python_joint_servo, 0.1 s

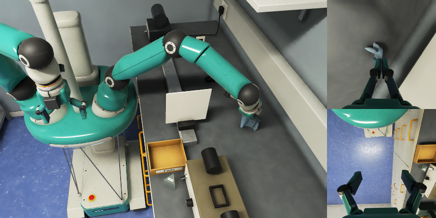R joints -49 27 78 -13 90 51, 368 51 269, 0 0 -100, 0 100 0, 96. L joints 48 27 72 -50 66 6, 305 719 96, -30 43 -85, -49 69 53, 2. Torso joints 535. Camera 872 263 823, -66 11 -74, 16 99 1
right.servo_j([-0.854, 0.469, 1.367, -0.227, 1.573, 0.884])
right.gripper.move(0.096)
left.servo_j([0.834, 0.465, 1.256, -0.864, 1.152, 0.097])
left.gripper.move(0.002)
torso.move(0.535)

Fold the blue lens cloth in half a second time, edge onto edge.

left.gripper.move(0.000)
